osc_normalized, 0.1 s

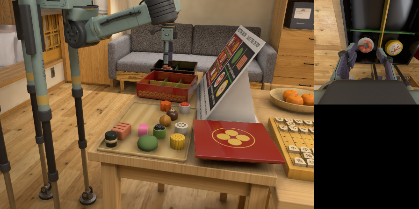R 523 269 836, 0 0 -100, 5 -100 0, 58. Base. Camera 751 -1067 1133, -18 91 -37, 98 21 2

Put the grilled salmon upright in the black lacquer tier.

[0.001, -0.104, 0.028, -0.004, 0.004, 0.068, 0.04, 0.000, 0.000, 0.000]
